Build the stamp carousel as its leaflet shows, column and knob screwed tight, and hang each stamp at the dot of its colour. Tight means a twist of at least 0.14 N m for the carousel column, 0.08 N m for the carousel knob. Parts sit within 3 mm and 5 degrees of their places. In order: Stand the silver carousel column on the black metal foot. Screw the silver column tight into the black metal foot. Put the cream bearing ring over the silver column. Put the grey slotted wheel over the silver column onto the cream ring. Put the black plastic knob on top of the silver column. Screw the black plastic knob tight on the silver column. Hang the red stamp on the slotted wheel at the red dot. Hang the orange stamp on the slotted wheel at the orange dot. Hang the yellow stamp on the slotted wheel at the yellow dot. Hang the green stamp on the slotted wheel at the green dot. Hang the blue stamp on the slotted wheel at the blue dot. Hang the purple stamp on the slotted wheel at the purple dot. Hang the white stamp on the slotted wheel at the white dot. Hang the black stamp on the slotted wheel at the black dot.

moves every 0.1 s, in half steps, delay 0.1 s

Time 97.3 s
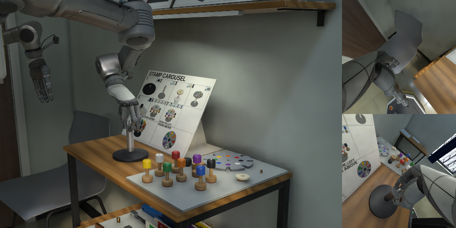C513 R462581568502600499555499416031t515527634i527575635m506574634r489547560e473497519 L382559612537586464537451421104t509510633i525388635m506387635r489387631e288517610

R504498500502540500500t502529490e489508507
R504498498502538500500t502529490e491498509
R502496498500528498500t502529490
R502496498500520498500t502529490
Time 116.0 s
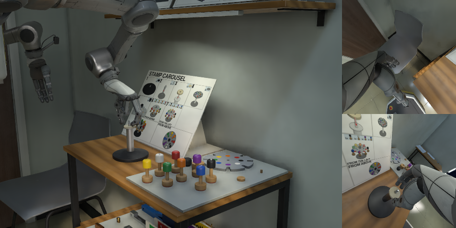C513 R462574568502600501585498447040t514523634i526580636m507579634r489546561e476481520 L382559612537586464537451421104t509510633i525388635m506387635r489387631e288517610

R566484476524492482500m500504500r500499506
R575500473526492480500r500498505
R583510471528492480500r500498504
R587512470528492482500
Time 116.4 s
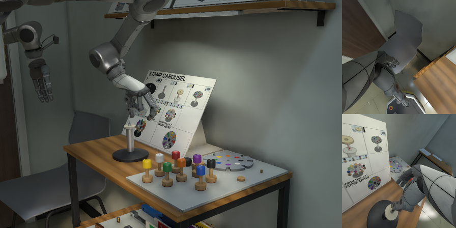C513 R475570565513598517587497451057t513515634i526587636m507587635r489545569e484473512 L382559612537586464537451421104t509510633i525388635m506387635r489387631e288517610

R593514466525490492500
R597514467520490504500
R601512467513488515500
R601510469508486525500
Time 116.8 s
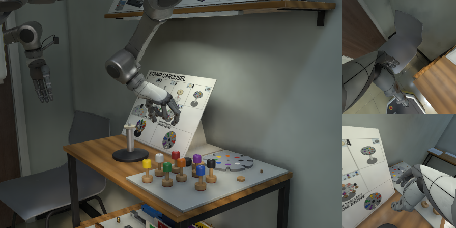C513 R498574559515592536591502458057t513514634i526587636m507587635r489543571e498470493 L382559612537586464537451421104t509510633i525388635m506387635r489387631e287517610

R597510471505486531500
R595512475503486532500
R595520475503486530500
R595524475508488527500
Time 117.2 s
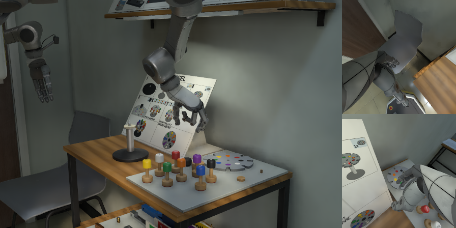C513 R515577554494592539592520466057t513514634i526587636m507587635r489543571e505471478 L382559612537586464537451421104t509510633i525388635m506387635r489387631e287517610

R587528476510490519500
R574528479513492513500
R556524481511494507500
R539518486510496503500
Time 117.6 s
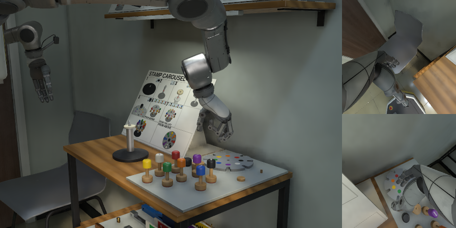C513 R535584549476587543590537476057t513514634i526587636m507588635r489543571e508482463 L382559612537586464537451421104t509510633i525388635m506387635r489387631e287517610

R523510492
R508504497
R500502498502500500500
hold
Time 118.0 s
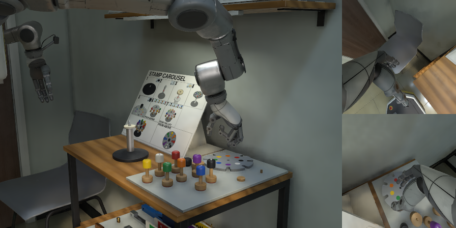C513 R539586548475585545590538478057t513514634i526587636m507588635r489543571e508485461 L382559612537586464537451421104t509510633i525388635m506387635r489387631e287517609

R500498498
hold
R498500498t500502500i500498500m500498500
R498520500i499499500m500499500
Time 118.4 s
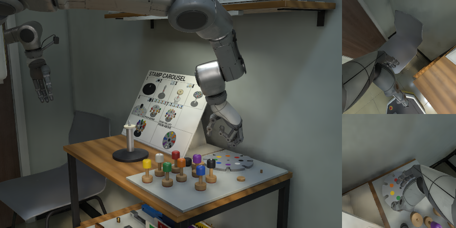C513 R539586548474585546590539478057t513514634i526587636m507587635r489543571e508485461 L382559612537586464537451421104t509510633i525388635m506387635r489387631e287517610

R500540500t501513499i499494499m500494499r500500499
R500546500t500501500i500498500m500499500r500500501
R500542500t500506500i500496500m500496500r499500500
R500534498t499496500i500501500m500500501r500500501
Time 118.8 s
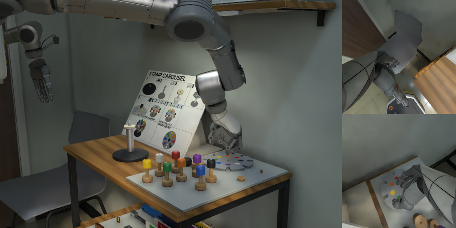C513 R539594549474585546590539479047t514521634i525583635m507584635r489543571e507490463 L382559612537586464537451421104t509510633i525388635m506387635r489387631e287517610

R500522496
R503510490i500501500m500501500
R506504482
R510502475m500504501
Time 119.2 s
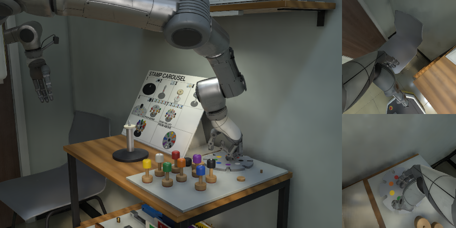C513 R540598547475585546590538479048t513518634i525584635m507580634r489543572e507494464 L382559612537586464537451421104t509510633i525388635m506387635r489387631e287517610

R515502473m500505501
R515502473m499506501
R515500473m499507502
R512500475m499508502
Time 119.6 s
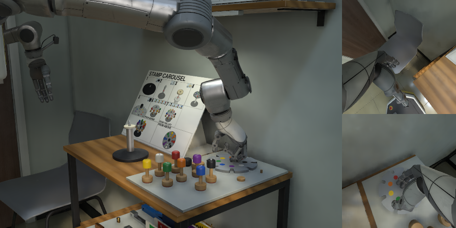C513 R543598543475585546590538479048t513518634i525584635m507580634r489543572e507494461 L382559612537586464537451421104t509510633i525388635m506387635r489387631e287517610

R508502479m500508502
R503502486
R501502492m500507502
hold
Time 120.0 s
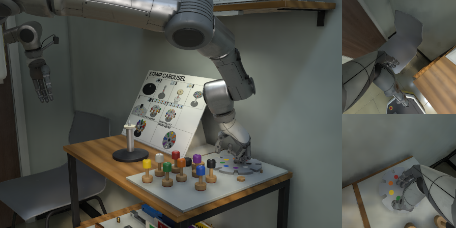C513 R544598540475585546590538479049t513518634i525584635m507583635r489543572e508494458 L382559612537586464537451421104t509510633i525388635m506387635r489387631e287517610

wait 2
Lr500509501
Rm499508501 Lr499540495
Li501500500r500566467
Lr500556446
Lr502528451
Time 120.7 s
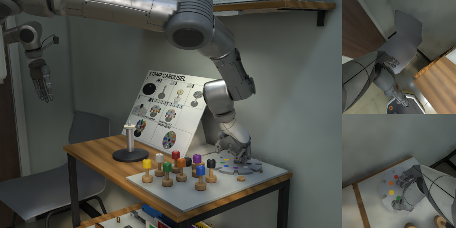C513 R544598540475585546590538479049t513518634i525584635m507583635r489543572e508494458 L382559612537586464537451421104t509510633i525388635m506387635r487429624e287517610

Rm500508502 Lr501506474
Lr501502491
Lr500500495
R499498494 L515498491502498500500t501495501i500504501m500503500r500499496e519500514
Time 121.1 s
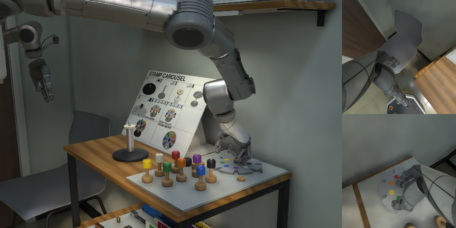C513 R544598540475585546590538479049t513518634i525584635m507583635r489543572e508494458 L382559612537586464537451421104t509510633i526388635m506387635r489458575e287517610

R501492494 L542500480502494498500t501491501i500508501m500507500e547492534
R500478496 L569500470502490496500t502489500i500510500m500510500e578490551
R500458498 L588498462505486494500t502490500i500510500m500511500e605498556
R494436501m500497499 L596498457505486494500t502491500i500509500m500511500e622502553
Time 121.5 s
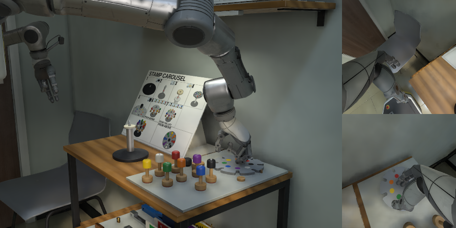C513 R544596540475585546590538478053t513518634i525584635m507590637r489543572e508493457 L391559609539586466539451422090t510501634i526396636m506394635r489457571e296516616

R484422505502500500500m500494499 L596500457505486494500t502490500i500510500m500511500e630502546
R471416511504500500500m500494499 L598502457505486492500t502489500i500510500m500511500e635502537
R462414517506502503500m500496499e503442492 L599502455505484492500t502489500i500510500m500511500e640498527
R458420520508502503500 L599502455505484494500t500497500i500501500m500502500e641490519
